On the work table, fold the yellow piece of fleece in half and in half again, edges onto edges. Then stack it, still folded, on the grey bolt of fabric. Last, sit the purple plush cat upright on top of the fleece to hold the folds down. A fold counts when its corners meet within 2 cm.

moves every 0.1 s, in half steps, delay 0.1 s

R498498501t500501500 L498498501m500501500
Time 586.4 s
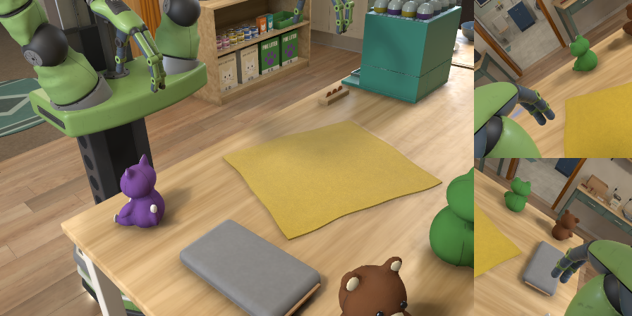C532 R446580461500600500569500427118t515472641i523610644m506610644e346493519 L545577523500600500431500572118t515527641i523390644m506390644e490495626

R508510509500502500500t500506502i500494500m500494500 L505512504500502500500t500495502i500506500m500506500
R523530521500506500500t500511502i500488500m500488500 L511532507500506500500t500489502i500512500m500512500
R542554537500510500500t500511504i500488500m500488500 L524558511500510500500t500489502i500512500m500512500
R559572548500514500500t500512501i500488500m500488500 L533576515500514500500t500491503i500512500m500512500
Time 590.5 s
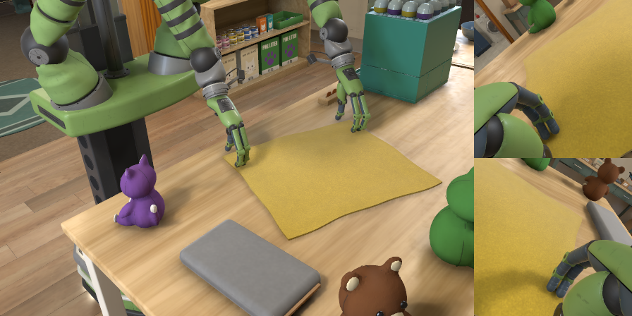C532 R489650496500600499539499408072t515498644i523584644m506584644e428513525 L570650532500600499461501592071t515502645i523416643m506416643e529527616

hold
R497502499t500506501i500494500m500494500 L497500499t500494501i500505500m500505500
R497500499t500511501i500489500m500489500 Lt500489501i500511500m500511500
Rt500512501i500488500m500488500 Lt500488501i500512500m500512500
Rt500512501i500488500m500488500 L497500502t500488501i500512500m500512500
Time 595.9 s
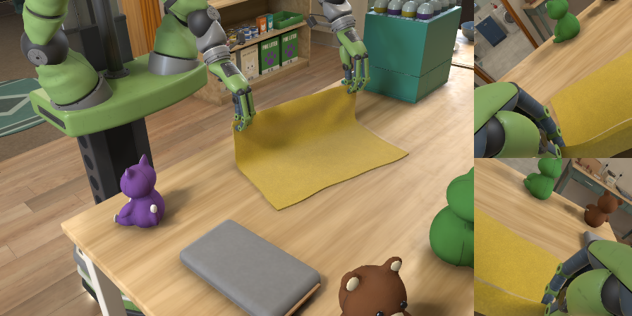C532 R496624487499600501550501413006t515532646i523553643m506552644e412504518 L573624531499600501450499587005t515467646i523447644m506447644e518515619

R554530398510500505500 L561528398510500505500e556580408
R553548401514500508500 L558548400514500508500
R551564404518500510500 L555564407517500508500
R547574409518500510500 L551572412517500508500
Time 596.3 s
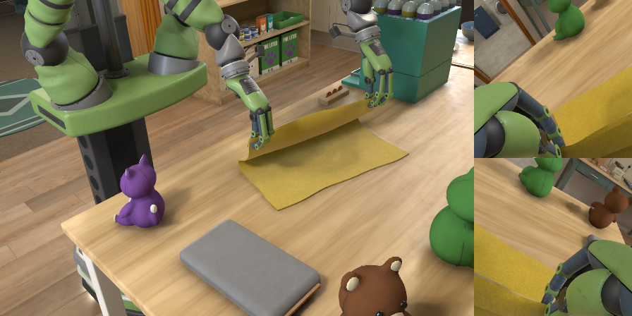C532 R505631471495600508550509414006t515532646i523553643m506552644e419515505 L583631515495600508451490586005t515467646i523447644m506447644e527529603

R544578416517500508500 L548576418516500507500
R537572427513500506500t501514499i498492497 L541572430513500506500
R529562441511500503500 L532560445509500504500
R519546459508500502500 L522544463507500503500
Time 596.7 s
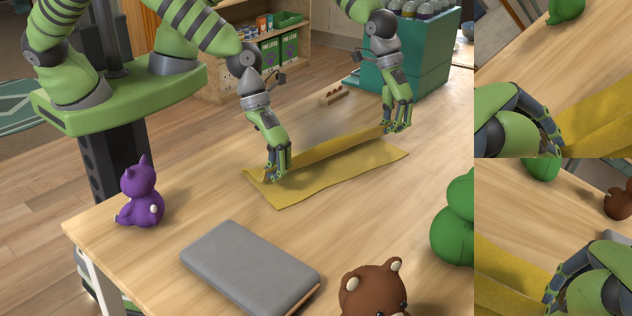C532 R512643459490598516549519415006t515532646i523553643m506552644e426530493 L590643503490598516451481585005t515467646i523447644m506447644e532547588

L511524479
R502510492t501515499
hold
Ri499491497
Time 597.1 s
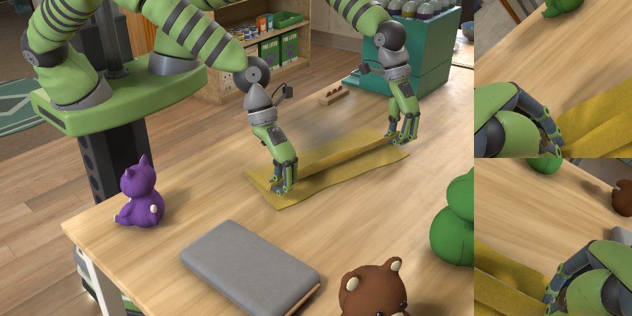C532 R514646456490598518549521415006t515532647i523553643m506552644e427534490 L591646500489598518452479585006t515467646i523447644m506447644e533552584

Rt501516498
Rt501517498i498490496m500494498
hold
Rt501516498i498491496
Rt501515499m500495498
R497498499t501514499i499492497 Lm500502499
R499498498t501505500i499499499m500501499 L500496500t500501500i500498499m500497499
R500496496t500490501i500509500m500511500 L501494497t500513501i500489500m500489500
R501496494t500481500i500515500m500516500 L503494493t500520500i500485500m500485500
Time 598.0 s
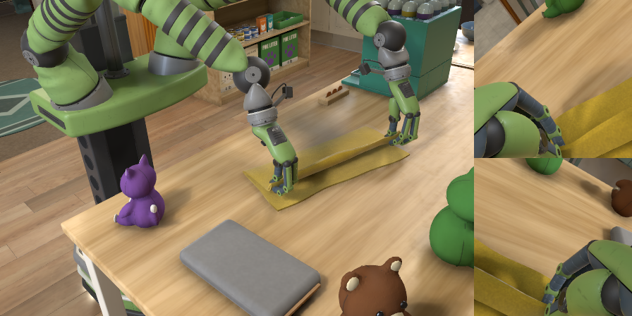C532 R514646456490598518549521415009t515532647i523555643m507555644e427534490 L592646500490598518451480585012t515470647i523444644m506443643e533552584

R501494494t500478499i500515500m500515500 L502494492t500518500i500487500m500487500
R503494493t500487499 L502494492m500493500
R503494493i500503501m500503500 L502494492
R506494487496500498500 L504494488496500498500
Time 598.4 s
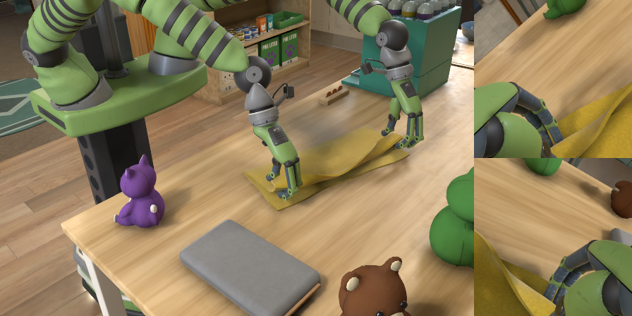C532 R514646454490598518549521415043t515512646i523570644m507570644e428535490 L593646499490598518451480585042t515488647i523431644m506431644e533554583

R508492483492500495500i500499500 L507492481492500495500
R511490476486500492500 L512488478487500491500
R513484475482500490500 L513484475484500489500
R514476477479500489500 L511476476481500488500
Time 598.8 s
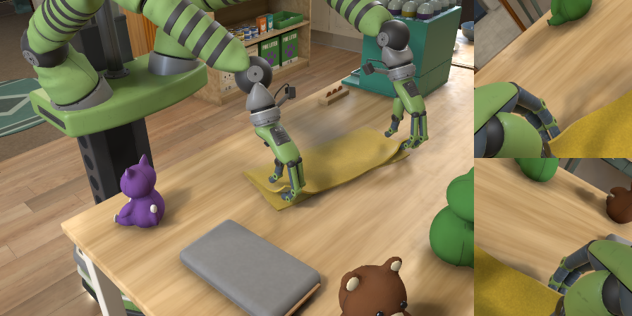C532 R516644451493599512550514414043t515512646i523569644m507570644e429534492 L595644495493599512451486586042t515488646i523431644m506431644e533554583

R511466479478500488500 L511466479479500489500
R508452483482500490500 L507452481482500490500
R506438487485500491500e490472518 L506436487485500491500
R504422491 L502422492
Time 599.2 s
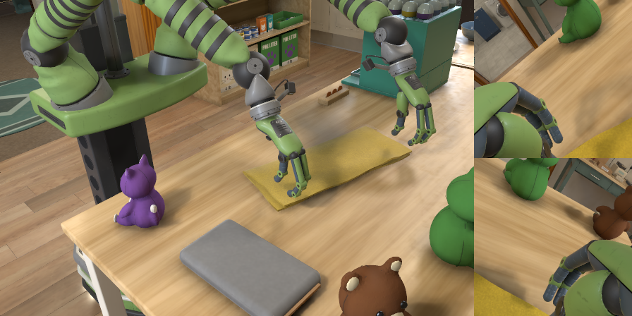C532 R519638447499600502550502413043t515512646i523569644m507570644e429530497 L597638491499600502450498587042t515488646i523431644m506431644e533550586

R501420497 L500420496
R497440499 L499440498
L498466501
R497488499 L498486501
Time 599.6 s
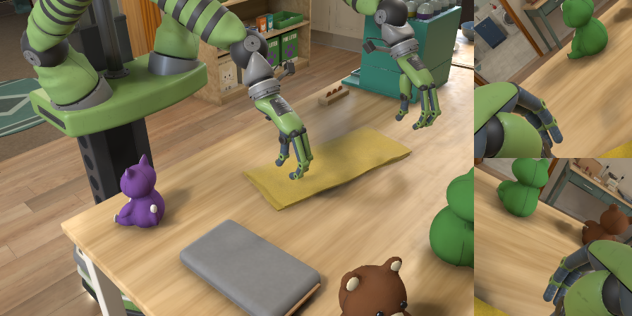C532 R519628446500600500550500413043t515512646i523569644m507570644e425526497 L597628491500600500450500587042t515488646i523431644m506431644e531546587

hold
hold
R494496501500502500500 L493496500500498500500t500501500i500499500m500499500
R471484499503508501500 L474496493500490500500t500507499i500494500m500493500
R444472497506514501500 L451492481500478500500t500512498i500488500m500488500
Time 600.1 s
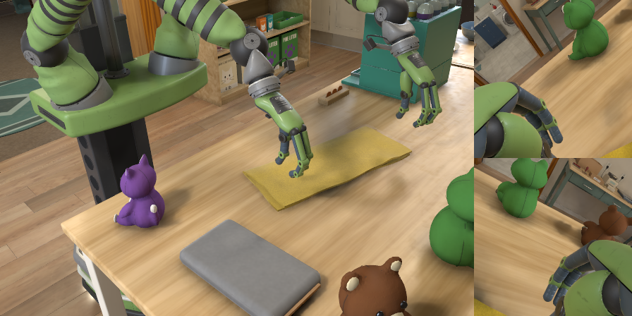C532 R519627446500600500550500413043t515512646i523569644m507570644e425525497 L597627491500600500450500587043t515488646i523430644m506430644e530544587

R413456493506520501500 L425488471500468500500t500513498i500487500m500487500
R395446490508524502500 L408486463500460500500i500491500
R382440489508528502500 L398486462500454500500
R378440489509530504500 L397484460502452499500
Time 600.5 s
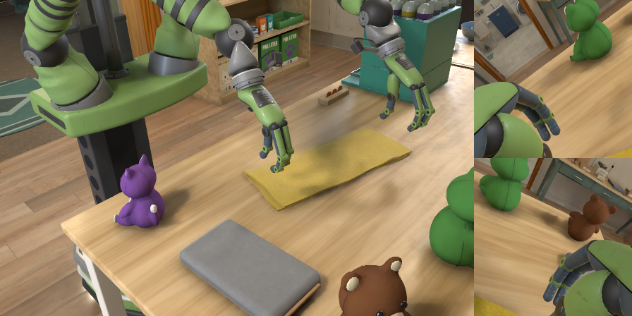C532 R506621445500600503540503408043t515512646i523569644m507570644e414516498 L585626486499600500436500576070t515501645i523416644m506416644e518534578

R376440490509530504500 L395484460501452497500t500501500
R376440490510530505500 L395484460501450497500e378466418
R374444491510532505500 L392488459499450498500e377478421
R374448491510532505500 L388492457500446500500
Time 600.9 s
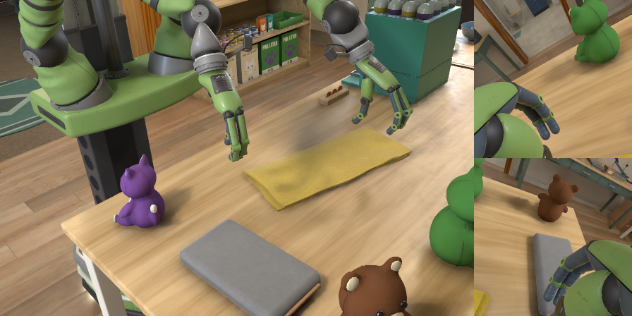C532 R486611443499600509523509403043t515512646i523569644m507570644e400507500 L568624479500600500417500556072t515503645i523416644m506416644e498526566

R372454491511534503500 L384498454502442499500
R370460489511534503500 L379502453502438499500
R369466490510536501500 L375508451501434497500
R372472491510536501500 L375514451501430497500
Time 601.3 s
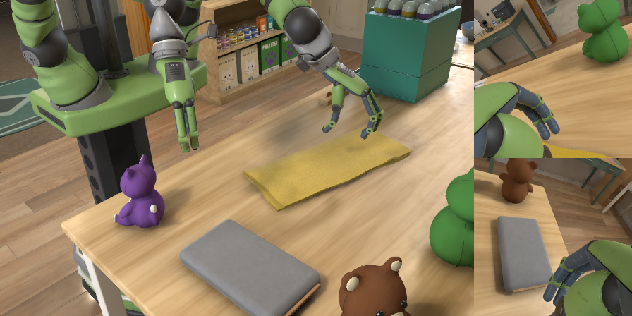C532 R465604442500599515505515401043t515512646i523569644m507570644e386500502 L550624472499600500404499527072t515503645i523416644m506416644e478528553

R375480493510536501500 L373520452502428499500
R377486492512534500500 L376524453500428500500
R380490493512534500500 L376526453500430500500
R384490492509534499500 L377526454500432500500
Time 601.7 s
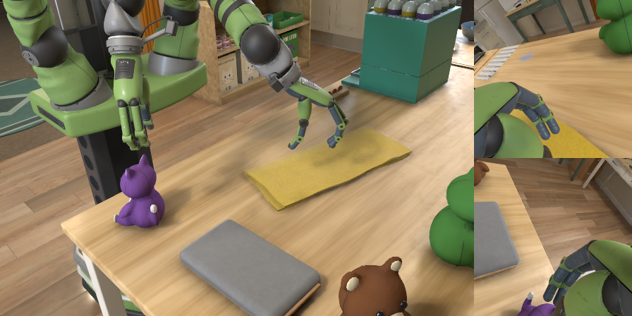C532 R445601441504598520485521403043t515512646i523569644m507570644e373497504 L530628463500600500401500487072t515503645i523416644m506416644e463539542

R395492495509532499500 L389524459502438499500
R412492496507526500500 L409520467501448502500
R442494498506518501500 L441514481501466502500
L469506491501482502500
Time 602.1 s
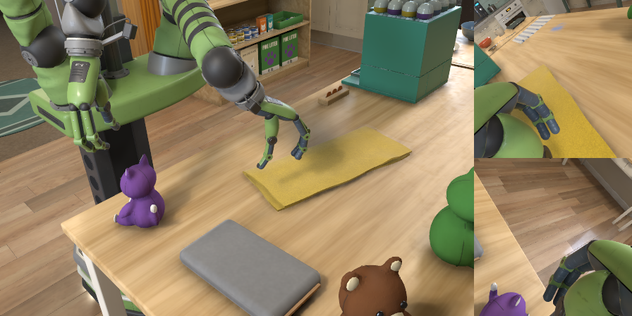C532 R429600439509597524469525408043t515512646i523569644m507570644e364496507 L513632456501600500411500455072t515503645i523416644m506416644e459555534

hold
R497498502 L497500502
hold
hold
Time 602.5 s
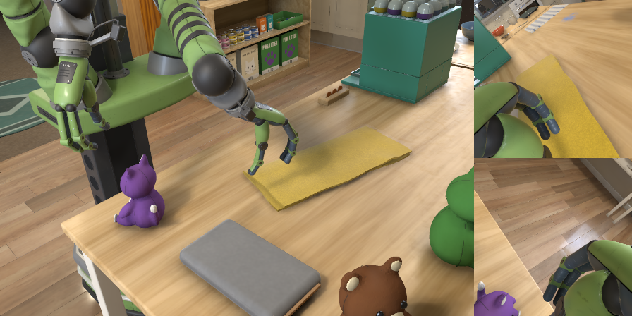C532 R426600439509597524466526409043t515512646i523569644m507570644e364496507 L510632455500600500413500450072t515503645i523416644m506416644e459557534

hold
hold
R503496505 L503498505
L504498507
hold
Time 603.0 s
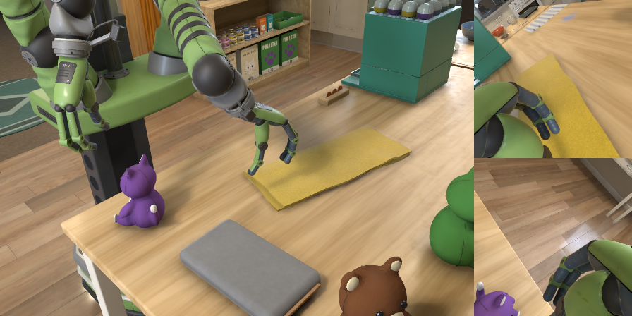C532 R426600439509597524466526409043t515512646i523569644m507570644e364496507 L510632456500600501413500450072t515503645i523416644m506416644e459557534

hold
hold
L498522501502500492500
L494548499504500483500
L493574497505500478500
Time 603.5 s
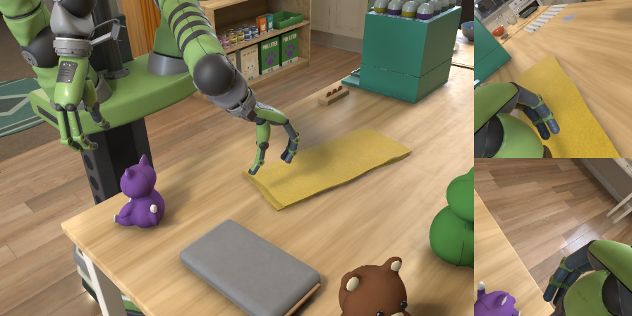C532 R427600439509597524467526409043t515512646i523569644m507570644e364496507 L511634456502600501413502450072t515503645i523416644m506416644e458559533

L493584497504500481500
L497576499
L499560503
R500498504 L501536502
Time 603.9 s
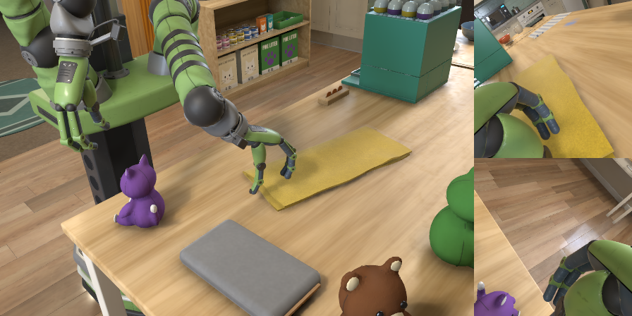C532 R427600439509597524467526409043t515512646i523569644m507570644e364496507 L510647455512599504414512450072t515503645i523416644m506416644e455569530

L499516503499500498500
hold
hold
hold
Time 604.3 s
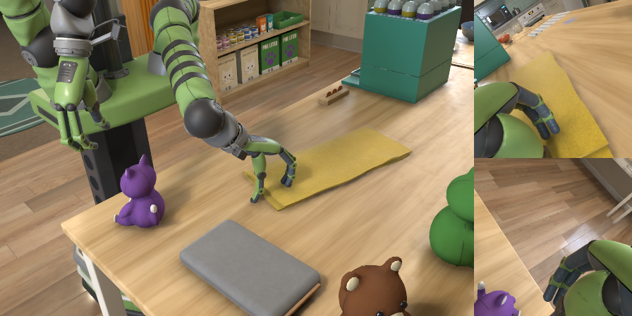C532 R427600440509597524467526409043t515512646i523569644m507570644e364496507 L510650455512599503414512450072t515503644i523416644m506416644e455570530

R501498502 Lt500495501i500506500m500506500
Lt500489501i500511500m500511500
L500502504t500488502i500512500m500512500
Lt500488502i500512500m500512500
Lt500488501i500512500m500512500
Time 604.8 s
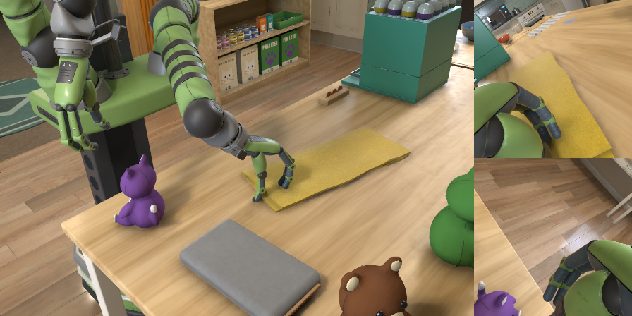C532 R427600439509597524466526409043t515512646i523569644m507570644e364496507 L510650455512599503414512450052t515494646i523427644m506426644e455570530

Lt500488501i500512500m500512500
Lt500489501i500513500m500512500
Lt500488500i500512500m500513500
Lt500488500i500507499m500506499
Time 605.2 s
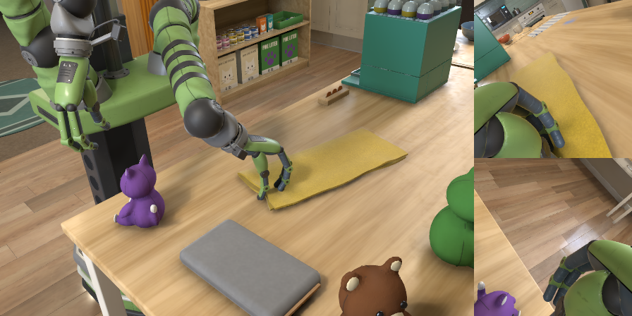C532 R427600439509597524467526409043t515512646i523569644m507570644e364496507 L511649455513599503414512450030t515484647i524440645m506438645e455570530

Lt500499500m500503499
Lt500489500i498510496m500507497
Lt501477500i497517494m499511496
Lt502467498i496520492m499513495
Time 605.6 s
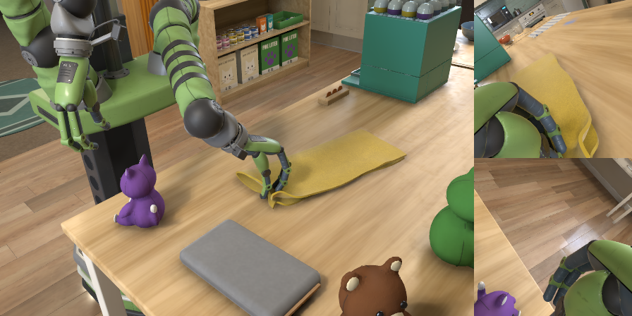C532 R427600439509597524467526409043t515512646i523569644m507570644e364496507 L511649455513599503414513450015t515476647i523449643m506444643e455570530

Lt501471497i497517493m499511496
Lt501474496i497516493
Lt501476497m500507498
Lt501478497i497514494m500506498
Lt501480498i498513495
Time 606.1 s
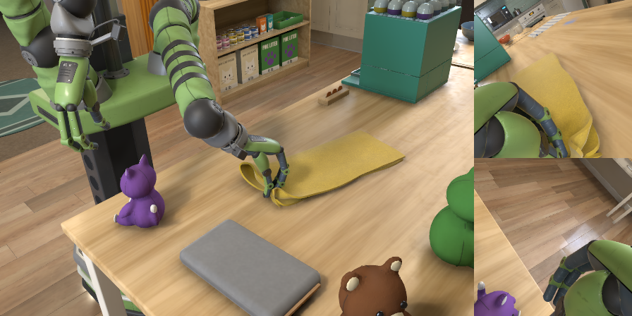C532 R427600439509597524467526409043t515512646i523569644m507570644e364496507 L511649455513599503414513450005t516472647i523453643m506452642e455570530

Lt500484499i498511496m500504499
Lt500486499i498509497
Lt500489500i498507498m500503500
Lt500491500i499506498m500502500
Lt500493500i499505499
L498496504498500504500t500495500i499504499m500501500
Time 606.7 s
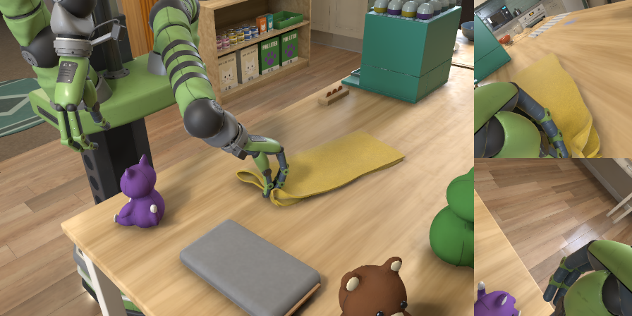C532 R427600439509597524467526409043t515512646i523569644m507570644e364496507 L511649455513599503414513450005t516473647i523453643m506452643e455570530

L499474503496500509500t500496499i499503499
L500448504492500514500t500496500
L503420505490500518500t500497500
L503404505489500516500m500501500
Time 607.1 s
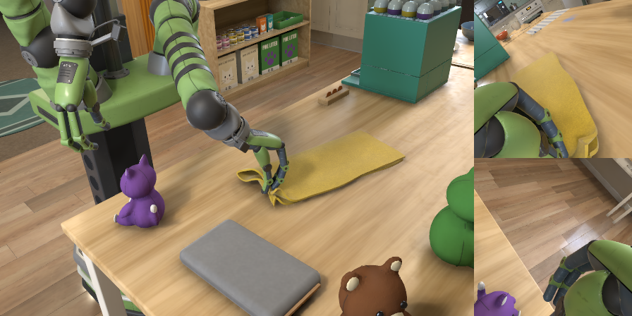C532 R427600439509597524466526409043t515512646i523569644m507570644e364496507 L510643455507600500414506450006t515474647i523453643m506451643e456563532

L501402506t500498500i500502500
L500416504497500507500i500501500
L500444504t500499500
hold
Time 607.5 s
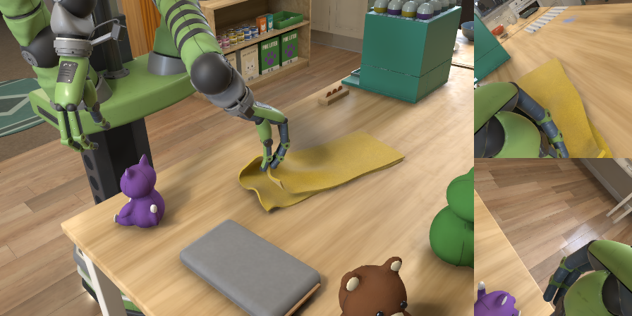C532 R427600439509597524467526409043t515512646i523569644m507570644e364496507 L510630455502600497413500450006t515474647i523453644m506452643e458554535

hold
Lm501500500
hold
hold
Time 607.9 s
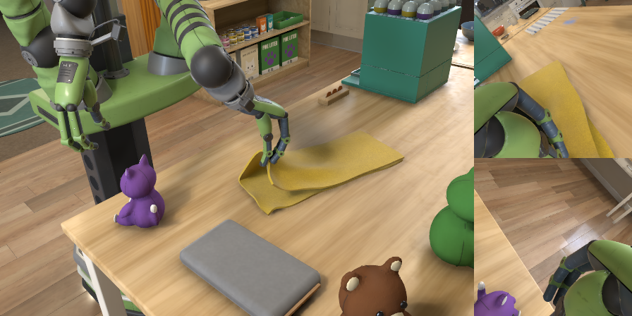C532 R427600439509597524467526409043t515512646i523569644m507570644e364496507 L510629455501600497414500450007t515474647i523453644m507451644e458553535

Lm499500500
hold
hold
hold
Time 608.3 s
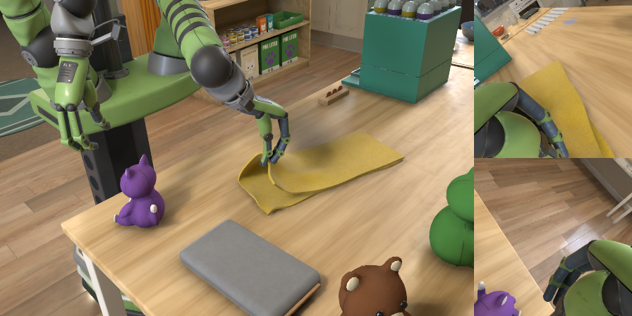C532 R427600439509597524467526409043t515512646i523569644m507570644e364496507 L510629455501600497414500450007t515474647i523453644m506451644e458553535

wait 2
L484520493500504500500
L470542486500506500500
L456568478503508501500
L454582479503508501500i500501500
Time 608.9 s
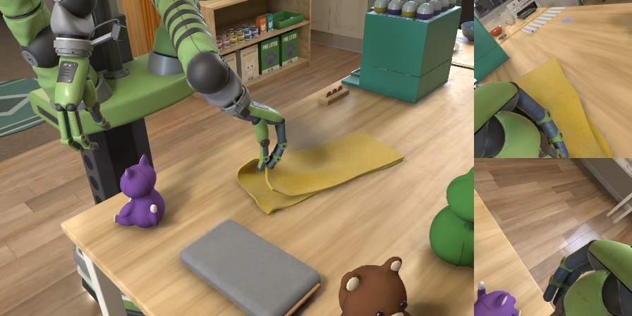C532 R427600439509597524467526409043t515512646i523569644m507570644e364496507 L507634453501600498412500452007t515474647i523453644m506451644e456557533

L465580486
L479568492
L492542498
hold
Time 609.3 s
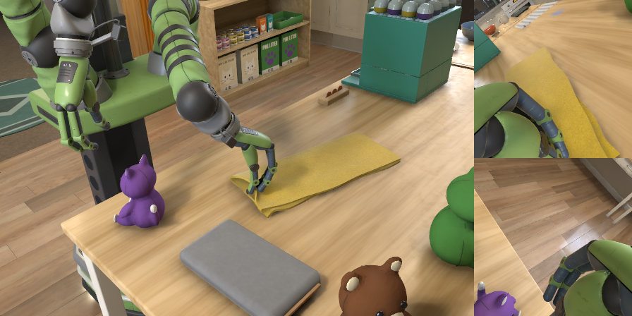C532 R427600439509597524467526409043t515512646i523569644m507570644e364496507 L502645451501600499411501454007t515474647i523453644m506451644e455565531

hold
hold
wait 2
Lt500502500i500497500m500497500
Lt500513500i501483502m501484502
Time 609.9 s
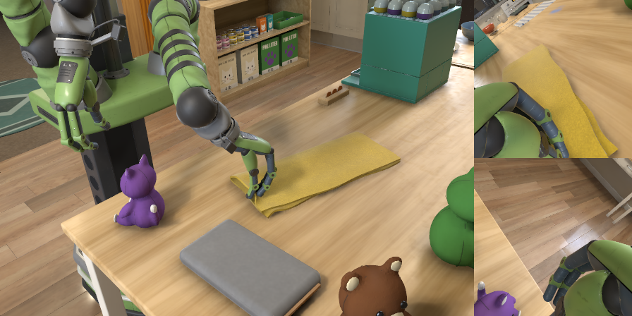C532 R427600439509597524467526409043t515512646i523569644m507570644e364496507 L502647451501600499411500454007t515474647i523453644m506450644e455566531

Lt500525499i501471501m500476501
Lt500526498i501468500m500474500
Li499478498
Lm500487499
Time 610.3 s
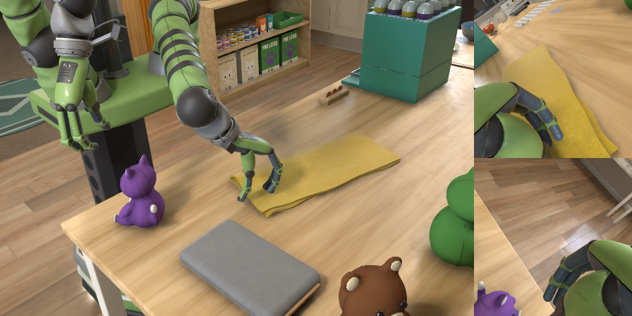C532 R427600439509597524467526409043t515512646i523569644m507570644e364496507 L502647451501600499411500454065t515501645i524419645m506423644e455566531

hold
hold
hold
L499496503
L500490504
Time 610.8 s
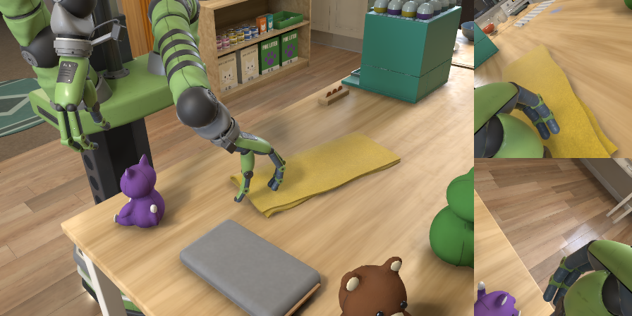C532 R427600439509597524467526409043t515512646i523569644m507570644e364496507 L502647451501600499411500454072t515503645i523416644m506415644e455566531

L502482503
L506472506
L510464508
L514460510
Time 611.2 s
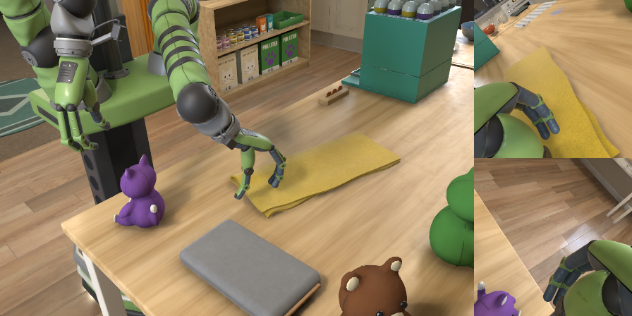C532 R427600439509597524467526409043t515512646i523569644m507570644e364496507 L503643451501600499411500454072t515503645i523416644m506415644e455564532

L517462508
L517468508
L514476508
L509486506
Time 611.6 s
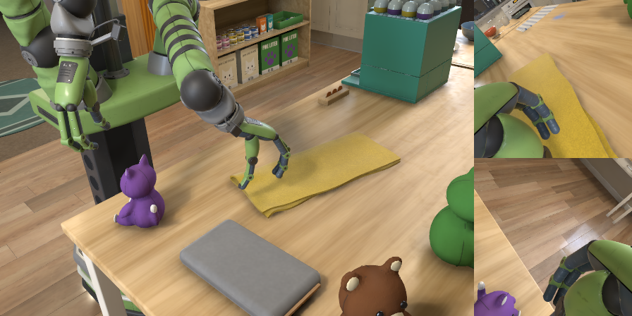C532 R427600439509597524467526409043t515512646i523569644m507570644e364496507 L505638452501600499411500454072t515503645i523416644m506415644e456560533

hold
L502496503
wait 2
L510504496494496494500t500506498i500494500m500494500
L520512490485492488500t500507498i500493500m500493500
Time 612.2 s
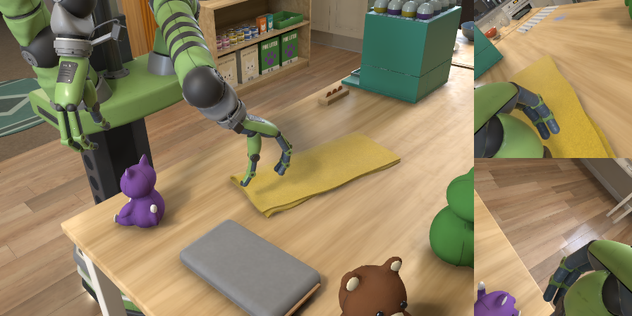C532 R427600439509597524467526409043t515512646i523569644m507570644e364496507 L506637452501600499411500454073t515503645i523416644m506415644e456560533

L529520482477488479500
L536526478472486475500
L536528475470484471500i500499500
L537528477471484473500
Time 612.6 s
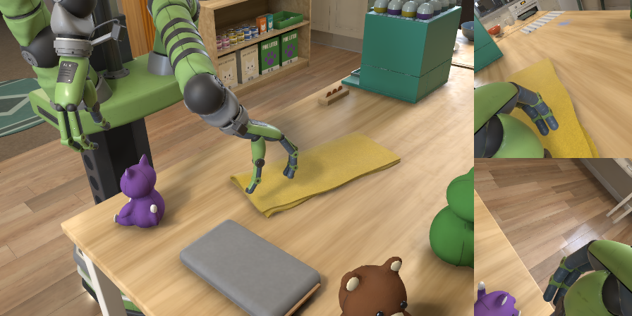C532 R427600439509597524467526409043t515512646i523569644m507570644e364496507 L511641448512598487415504448086t515510643i523409644m506409644e454563532

L532524480475486475500
L527520483480490479500
L515512490487494487500
hold
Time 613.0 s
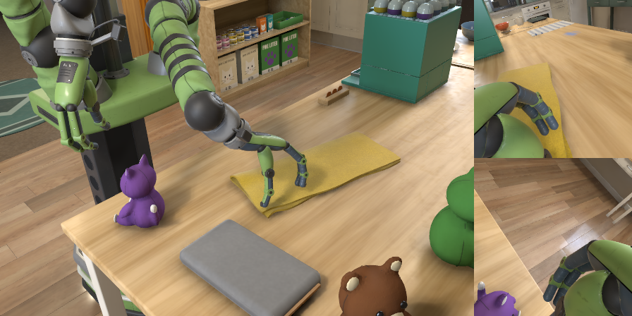C532 R427600439509597524467526409043t515512646i523569644m507570644e364496507 L517645444527593476420508441086t515510643i523409644m506409644e452569530

hold
hold
hold
L505508504
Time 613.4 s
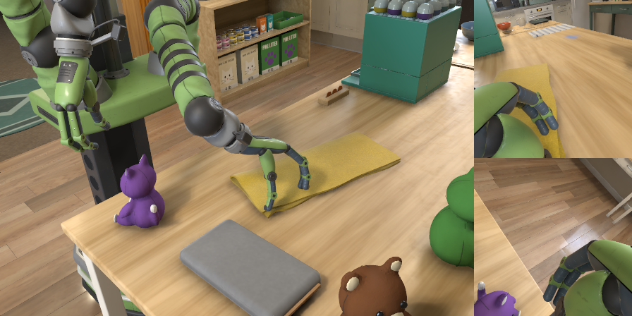C532 R427600439509597524467526409043t515512646i523569644m507570644e364496507 L518645443528592475420508440086t515510643i523409644m506409644e452569530

L509516506
L509522506
L506520506
L502514503
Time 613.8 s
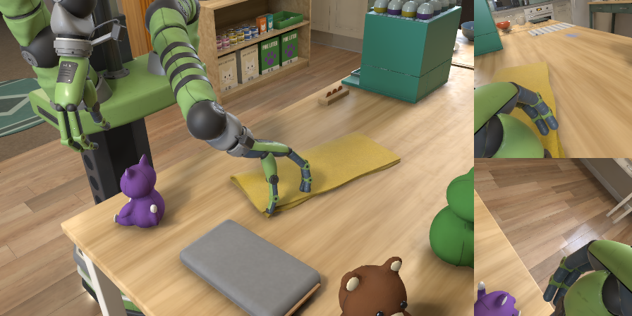C532 R427600439509597524467526409043t515512646i523569644m507570644e364496507 L519648444528593475420508440086t515510643i523409644m506409644e453571530

L502510503
hold
hold
L499504503
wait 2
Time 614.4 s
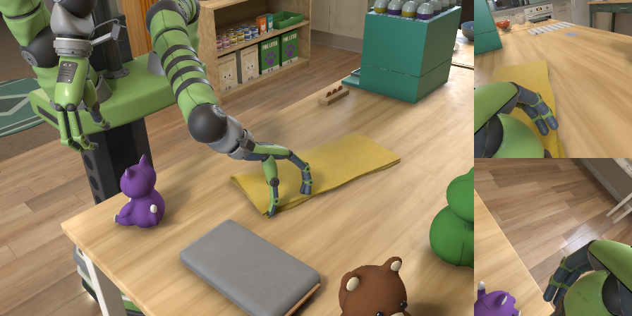C532 R427600439509597524467526409043t515512646i523569644m507570644e364496507 L519649444528592475420508440086t515510643i523409644m506409643e453571530

Lt500504502i500494500m500494500
Lt501512498i500489500m500486500
Lt500517496i500489500m500483500
Lt500514495m500485500
Lt499508497
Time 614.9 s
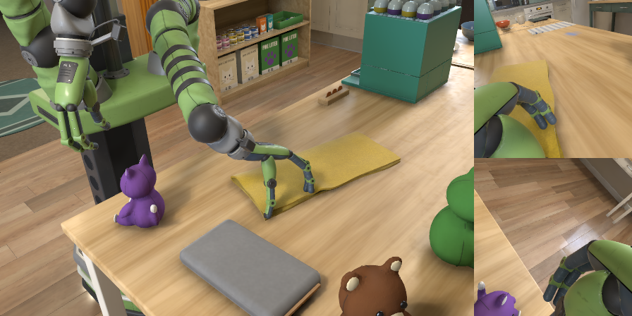C532 R427600439509597524467526409043t515512646i523569644m507570644e364496507 L519650444528592474420508440113t516523641i523397644m506394644e453571530

L499502503
Lt499500498m499497500
Lm499499500
Lm499500500
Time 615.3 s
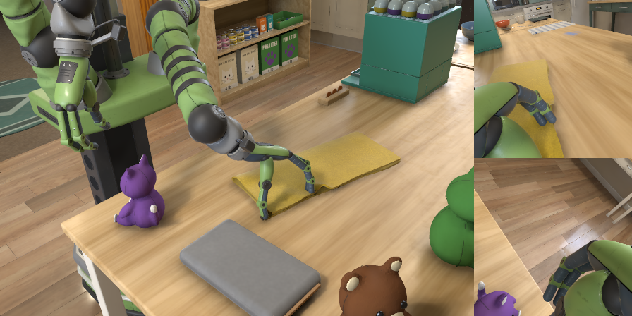C532 R427600439509597524466526409043t515512646i523569644m507570644e364496507 L519650444528592474420508440116t516525639i523397644m506391643e453572530

Lt499501500m499501500
Lt498502500m499502500
Lt498503500m500503500
Lt498504499m500503500
Lm500503501
Lm500503501
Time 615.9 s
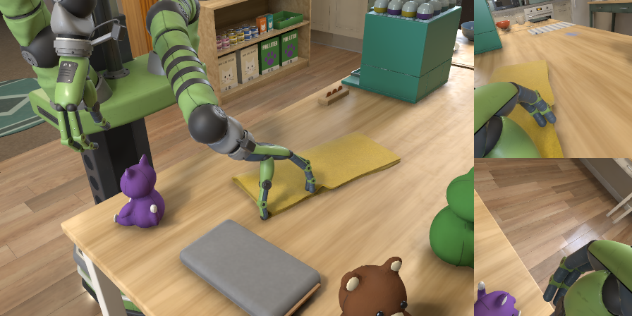C532 R427600439509597524467526409043t515512646i523569644m507570644e364496507 L519650444528592475420508440118t514529639i523397644m506395643e453572530

hold
Lt499501500m499503500
hold
Lm499503500
Lt499500501
hold
Lt500499500
Lt500499500m500502501
